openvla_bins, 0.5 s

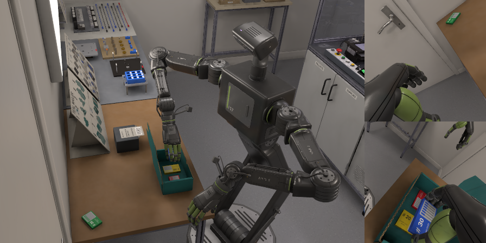R -36 140 1768, -4 80 60, 27 59 -76, 72, tips 15 7 125, 21 94 126, 3 94 125, -12 94 121, -28 92 108. L 74 342 1431, -2 80 60, 92 -22 33, 72, tips 15 -3 125, 21 -90 125, 4 -90 125, -12 -91 122, -27 -93 108. Base. Camera 1278, 4 -80 -60

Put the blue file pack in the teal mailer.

136 164 97 128 128 128 153 128 128 128 128 128 128 128 128 128 128 128 128 128 128 128 129 129 127 128 128 128 192 128 128 128 128 128 128 128 128 128 128 128 128 128 128 128 128 128 128
